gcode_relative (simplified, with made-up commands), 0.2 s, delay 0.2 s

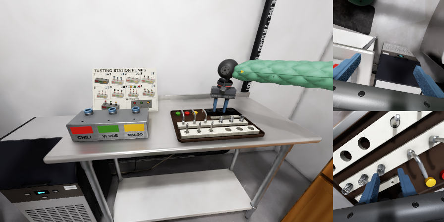R 737 -354 1030, 0 0 -100, 31 95 0, 38. L 485 514 1201, 0 0 -100, 0 100 0, 110. Base. Head -6 27. Camera 149 -9 1343, 88 -9 -46, -10 -99 0

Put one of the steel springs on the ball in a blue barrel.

T1 G91 G1 X0.0 Y-6.7 Z-10.3
